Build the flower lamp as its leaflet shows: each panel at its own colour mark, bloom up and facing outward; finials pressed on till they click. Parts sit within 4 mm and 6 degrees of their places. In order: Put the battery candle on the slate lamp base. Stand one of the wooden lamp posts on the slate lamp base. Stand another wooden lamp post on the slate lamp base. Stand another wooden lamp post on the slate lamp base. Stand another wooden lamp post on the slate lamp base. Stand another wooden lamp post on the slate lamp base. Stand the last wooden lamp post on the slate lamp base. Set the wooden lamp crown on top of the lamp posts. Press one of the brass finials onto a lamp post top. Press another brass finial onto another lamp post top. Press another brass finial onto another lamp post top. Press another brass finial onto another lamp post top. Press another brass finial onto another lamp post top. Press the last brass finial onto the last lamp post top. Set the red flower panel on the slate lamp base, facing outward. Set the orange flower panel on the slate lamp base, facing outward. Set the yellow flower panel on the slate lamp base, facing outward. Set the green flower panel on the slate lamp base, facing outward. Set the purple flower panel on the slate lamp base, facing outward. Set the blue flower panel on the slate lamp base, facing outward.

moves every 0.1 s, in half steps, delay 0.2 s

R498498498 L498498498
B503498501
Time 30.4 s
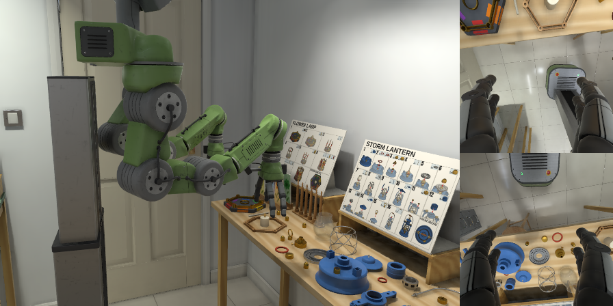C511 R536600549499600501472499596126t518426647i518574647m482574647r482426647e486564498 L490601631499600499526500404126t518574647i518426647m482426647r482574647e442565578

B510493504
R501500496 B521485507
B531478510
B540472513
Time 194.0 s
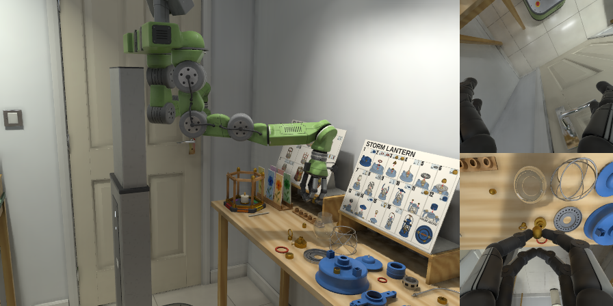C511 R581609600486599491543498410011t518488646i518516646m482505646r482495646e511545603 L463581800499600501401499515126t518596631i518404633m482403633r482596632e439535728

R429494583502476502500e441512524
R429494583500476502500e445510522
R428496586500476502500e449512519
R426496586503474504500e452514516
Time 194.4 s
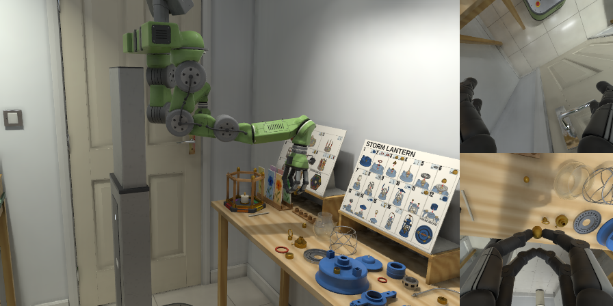C511 R567607619488599489560498420011t518488646i518516646m482505646r482495646e497547609 L463581800499600501401499515126t518596631i518404633m482403633r482596632e439535728

R427496584503474504500e458514513
R429494583500476502500
R429494581500476502500
R429494583502474502500
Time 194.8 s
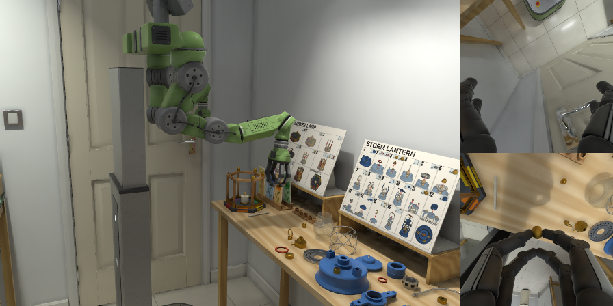C511 R552606638490599486574498433011t518488646i518516646m482505646r482495646e487550612 L463581800499600501401499515126t518596631i518404633m482403633r482596632e439536728

R429494583503474504500
R431492581501476504500
R429492581500476502500
R429492583502474502500
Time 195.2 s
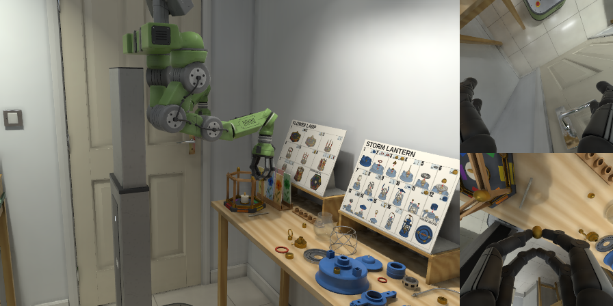C511 R537604657492598485585499448011t518488646i518516646m482505646r482495646e482547615 L463581800499600501401499515126t518596631i518404633m482403633r482596632e439536728

R432490585502476502500
R432492585502478502500
R432494585502478502500
R431496583502478502500
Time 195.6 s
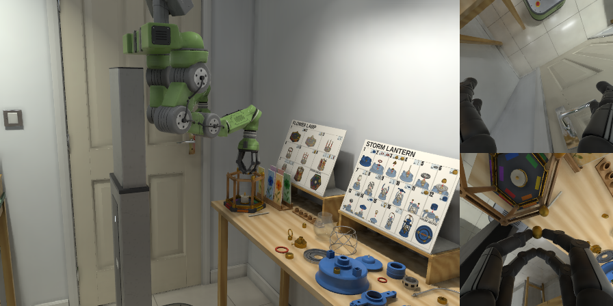C511 R522602675495599483593499464011t518488646i518516646m482505646r482495646e480545621 L463581800499600501401499515126t518596631i518404633m482403633r482596632e439536728

R433498579502476502500
R437504570500474502500
R450514553502480500500
R469522532502488500500
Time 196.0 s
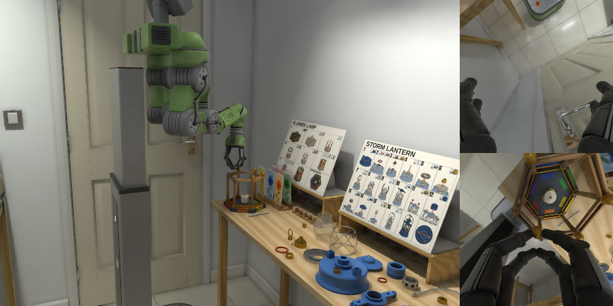C511 R508602693498598482598499482011t518489646i518516646m482505646r482495646e479543631 L463581801499600501401499515126t518596631i518404633m482403633r482596632e439536728

R486522513
R496512503
hold
hold
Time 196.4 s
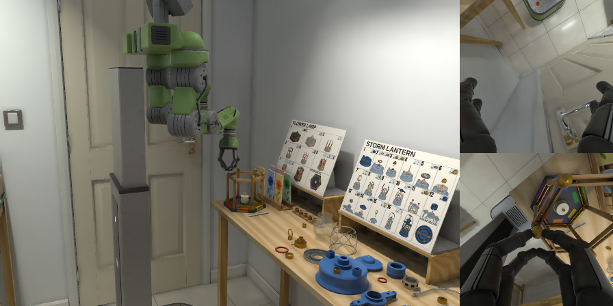C511 R504606698499598482599499487011t518489646i518516646m482505646r482495646e479545634 L463581801499600501401499515126t518596631i518404633m482403633r482596632e439536728

hold
hold
hold
R499498496
hold
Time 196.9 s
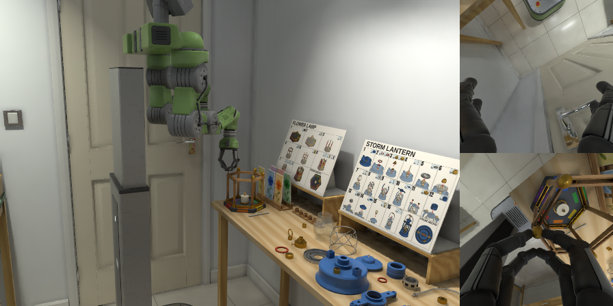C511 R504606698499599483599499487011t518489646i518516646m482505646r482495646e479545634 L463581801499600501401499515126t518596631i518404633m482403633r482596632e439535728

hold
R499500496
hold
R497498496
R495498497
R491500495
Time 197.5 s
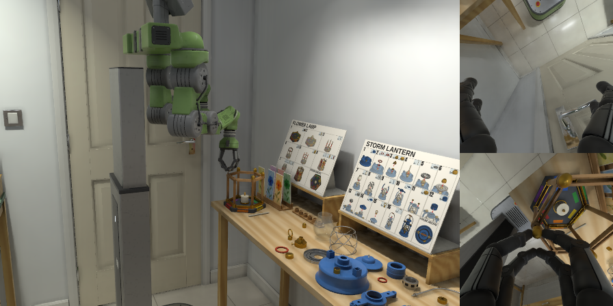C511 R504606698499599483599499487011t518489646i518516646m482505646r482495646e479545633 L463581800499600501401499515126t518596631i518404633m482403633r482596632e439535728

R493504495
R497508494
R497510496
R497510496
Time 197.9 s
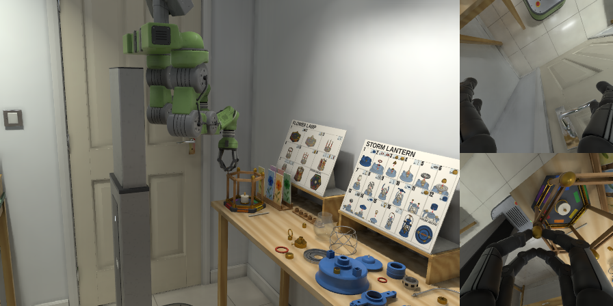C511 R503607697499599483599499487011t518489646i518516646m482505646r482495646e478546633 L463581801499600501401499515126t518596631i518404633m482403633r482596632e439535728

R497510496
R497510496
R498510498
R498510498
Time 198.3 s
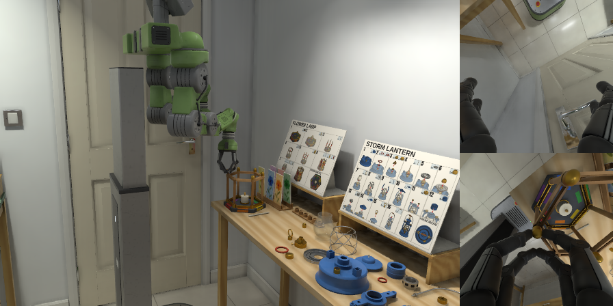C511 R503609697499599483599499487011t518489646i518516646m482505646r482495646e478547633 L463581801499600501401499515126t518596631i518404633m482403633r482596632e439535728

hold
hold
hold
hold
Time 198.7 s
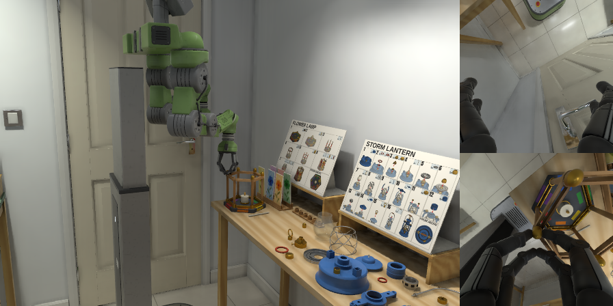C511 R503611698499599483599499487011t518488646i518515645m482505646r482495646e478547633 L463581800499600501401499515126t518596631i518404633m482403633r482596632e439535728

hold
R499500496
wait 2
Rt500509496i500488496m500486493r500514493
Rt500503499i500496499m500495498r500505498
Rt500499500i500501500m500501500r500499500
Rt500499500i500501500m500501500r500499500
Rt500498500i500501500m500502500r500498500
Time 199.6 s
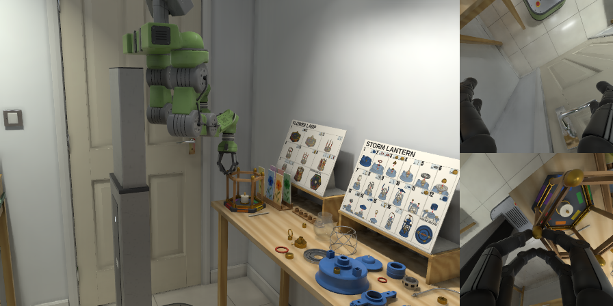C511 R503611697499599483599499487013t518488646i518517646m482506647r482493647e478547633 L463581800499600501401499515126t518596631i518404633m482403633r482596632e439535728

Rt500498500i500502500m500502500r500498500
Rt500494500i500506500m500507500r500493500
Rt500491500i500510500m500515500r500486500
Rt500493500i500508501r500487500
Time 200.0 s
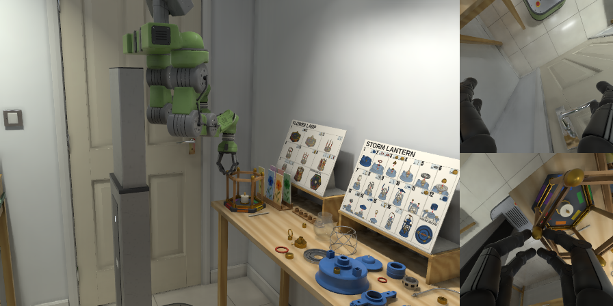C511 R503611697499599483599499487019t518484646i518519646m482510647r482490647e478547633 L463581801499600501401499515126t518596631i518404633m482403633r482596632e439535728

Ri500503501
R500496498i500499500
R501476496i500497500
R505454493500502500500i500497500e502486500
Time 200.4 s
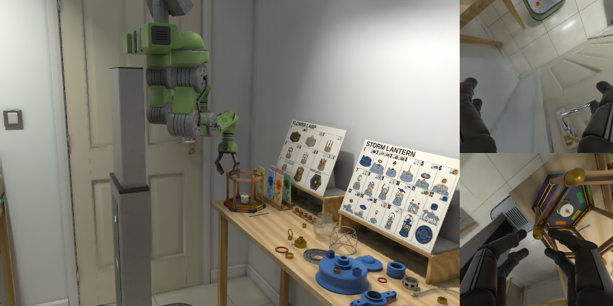C511 R503611697499599483599499487033t518477646i518526647m482522647r482478647e478547633 L463581800499600501401499515126t518596631i518404633m482403633r482596632e439535728

R514444485500512500500e506488497
R524444477500526500500e511490494
R543458468500536500500e516492489
R561474457500540500500e522496486
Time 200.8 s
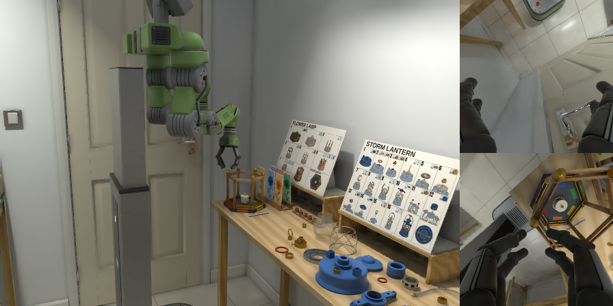C511 R506600695497599484597499478030t518477646i518523646m482523647r482477647e479545631 L463581801499600501401499515126t518596631i518404633m482403633r482596632e439536728

R576492444498538500500e523500482
R582506437498536500500e525502479
R584518435500536500500e527508479
R584520435500538500500e527514481 Le500500502
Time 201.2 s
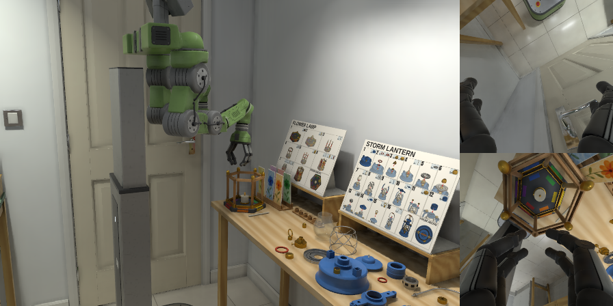C511 R521598684492599485587500451030t518477646i518523646m482523647r482477647e483545627 L463581800499600501401499515126t518596631i518404633m482403633r482596632e439536728

R584520435500540498500
R582518435500540498500
R582520433500540498500
R583520431500540498500
